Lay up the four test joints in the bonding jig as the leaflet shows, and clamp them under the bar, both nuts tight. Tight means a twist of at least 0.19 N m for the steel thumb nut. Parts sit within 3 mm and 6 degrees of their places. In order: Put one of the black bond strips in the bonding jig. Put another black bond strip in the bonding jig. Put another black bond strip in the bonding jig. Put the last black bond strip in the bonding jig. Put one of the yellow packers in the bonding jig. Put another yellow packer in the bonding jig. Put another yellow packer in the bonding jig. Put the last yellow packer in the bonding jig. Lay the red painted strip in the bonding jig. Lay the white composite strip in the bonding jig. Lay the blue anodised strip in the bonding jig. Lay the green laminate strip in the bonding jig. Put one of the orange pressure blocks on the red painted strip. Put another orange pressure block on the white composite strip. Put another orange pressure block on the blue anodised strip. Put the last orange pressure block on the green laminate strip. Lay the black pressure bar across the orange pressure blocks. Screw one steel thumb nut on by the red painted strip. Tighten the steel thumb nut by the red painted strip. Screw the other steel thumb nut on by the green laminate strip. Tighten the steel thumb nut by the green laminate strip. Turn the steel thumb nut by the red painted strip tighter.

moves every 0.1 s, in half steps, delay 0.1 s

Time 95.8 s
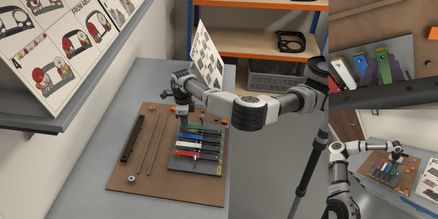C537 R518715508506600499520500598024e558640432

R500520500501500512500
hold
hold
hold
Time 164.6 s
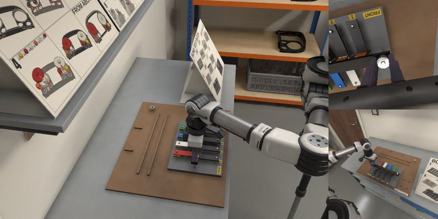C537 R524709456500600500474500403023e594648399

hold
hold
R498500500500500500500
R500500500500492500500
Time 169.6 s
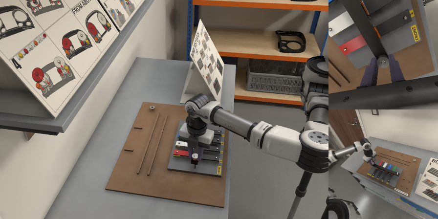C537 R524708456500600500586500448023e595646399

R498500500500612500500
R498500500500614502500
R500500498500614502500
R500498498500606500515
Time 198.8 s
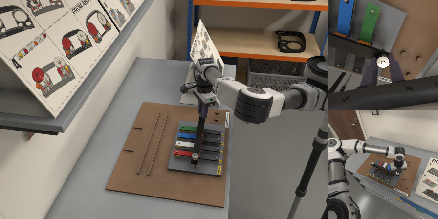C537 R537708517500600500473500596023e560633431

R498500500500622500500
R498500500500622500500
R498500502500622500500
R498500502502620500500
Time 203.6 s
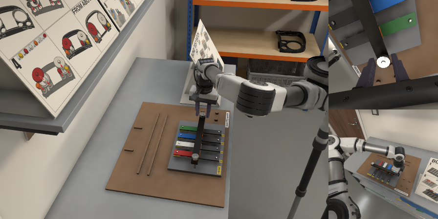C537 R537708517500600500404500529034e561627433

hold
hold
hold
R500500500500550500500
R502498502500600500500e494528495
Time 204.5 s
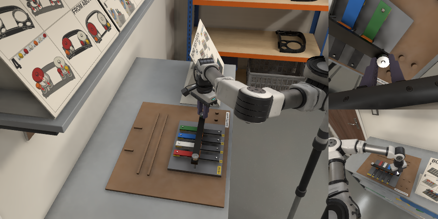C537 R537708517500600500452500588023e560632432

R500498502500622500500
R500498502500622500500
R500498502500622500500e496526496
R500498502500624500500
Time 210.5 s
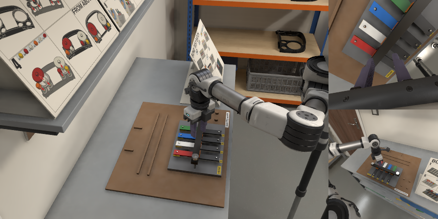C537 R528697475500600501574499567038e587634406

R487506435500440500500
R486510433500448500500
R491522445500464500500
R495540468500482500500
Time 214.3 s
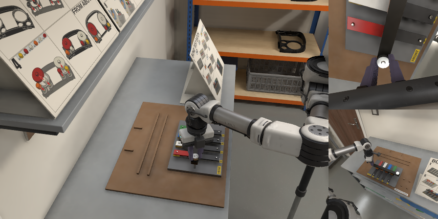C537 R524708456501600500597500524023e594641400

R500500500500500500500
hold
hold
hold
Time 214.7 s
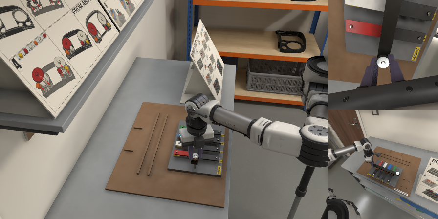C537 R524708456500600500598500520023e594641400

hold
R500500500500516500500
R500500500500530500500
R498500500500524500500
R498500500500510500500
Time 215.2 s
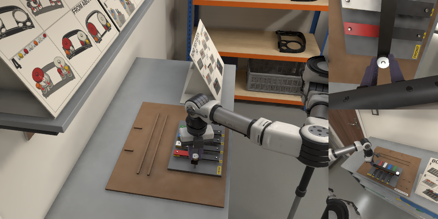C537 R524708456500600500600500510023e594642400

hold
hold
R500500500500514500500
R500500500500524500500
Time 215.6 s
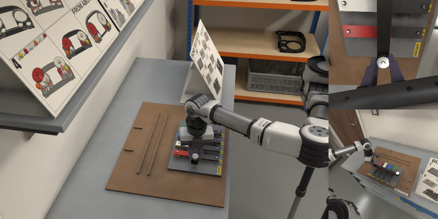C537 R524708456500600500600500506023e594642400

R500500500500518500500
hold
hold
R500500500500520500500
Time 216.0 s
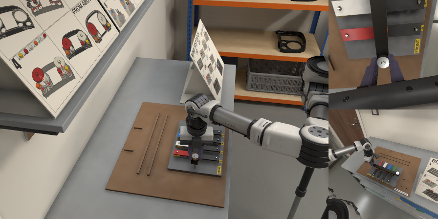C537 R524709456500600500600500495023e594642400

R500500498500536500500
R500500498500528500500
R500498498500512500500
hold
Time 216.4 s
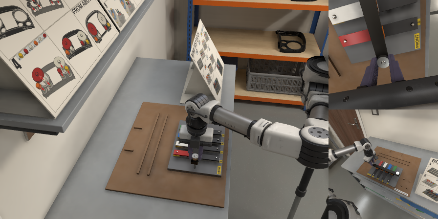C537 R524709456500600500598500479023e594643400

hold
R500498498500500500515
hold
hold
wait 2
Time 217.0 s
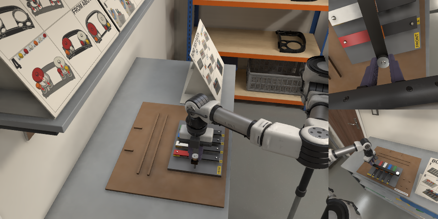C537 R524708456500600500597500478026e594643400

R500500500
R498498502
R500486502
R502468500
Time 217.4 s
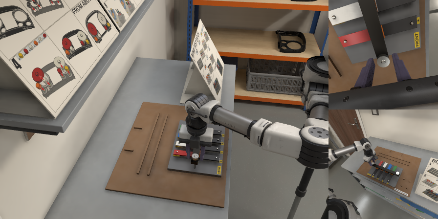C537 R524708456500600500598500478038e594643400

R502446498
R503430494
R513418485
R526416476
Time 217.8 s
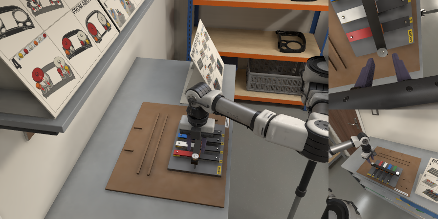C537 R525695455500600500597500478038e596637400

R535430467
R539450465
R534466471
R524478480
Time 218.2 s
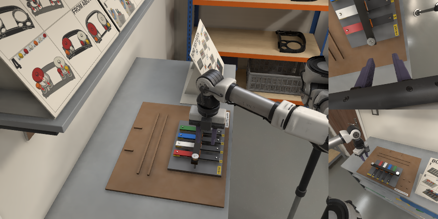C537 R532682448500600500598500478038e606631398

R515488489
hold
R500500500
hold
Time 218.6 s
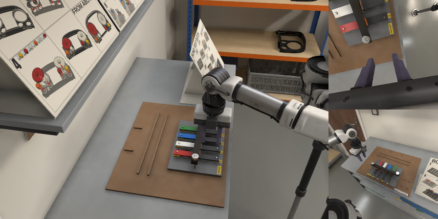C537 R535680446500600500598500478038e610630397

hold
hold
hold
hold
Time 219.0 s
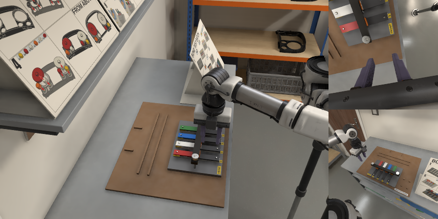C537 R535680446500600500598500478038e610630397

hold
hold
hold
hold
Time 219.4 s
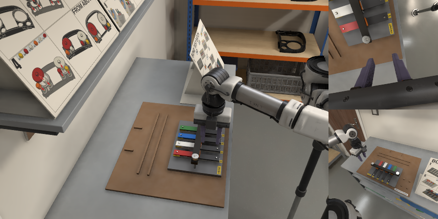C537 R535680446500600500598500478038e610630397

done
